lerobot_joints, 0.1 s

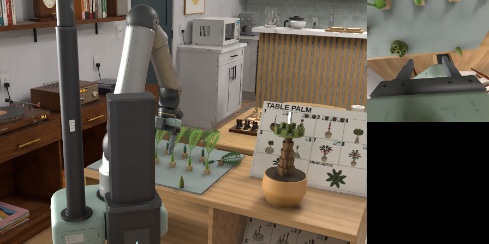R joints 47 13 9 130 0 57 6, 269 -177 113, -25 24 -94, -70 -72 0, 70. Torso joints 515. Base. Camera -1272 202 686, 92 -28 -28, -28 -96 2
{"j1.pos": 47.2, "j2.pos": 12.9, "j3.pos": 9.0, "j4.pos": 130.5, "j5.pos": 0.1, "j6.pos": 57.0, "j7.pos": 6.1, "grip.pos": 63, "t1.pos": 515.5, "forward.pos": 0.0, "left.pos": 0.0, "turn_left.pos": 0.0}

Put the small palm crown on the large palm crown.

{"j1.pos": 42.3, "j2.pos": 15.3, "j3.pos": 11.5, "j4.pos": 131.7, "j5.pos": 2.3, "j6.pos": 52.8, "j7.pos": 11.8, "grip.pos": 63, "t1.pos": 515.5, "forward.pos": -0.1, "left.pos": 0.0, "turn_left.pos": 0.0}
